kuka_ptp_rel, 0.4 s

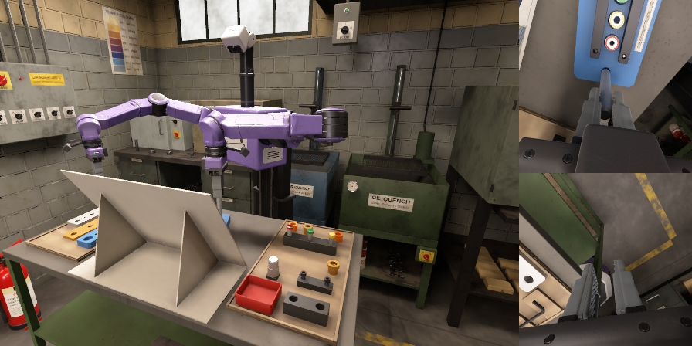R joints 113 32 52 64 92 92 -8, 628 -282 101, -1 0 -100, 4 -100 0, 23. L joints 139 75 49 131 -44 -106 42, 378 277 132, 0 0 -100, -68 -73 0, 15. Torso joints 780. Base. Camera 785 988 453, -60 -74 -30, -78 63 -1

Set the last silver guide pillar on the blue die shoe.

L: PTP_REL {A1 -2.08, A2 0.35, A3 -1.29, A4 0.62, A5 -4.07, A6 2.96, A7 -1.06}
L: GRIP(0.3)
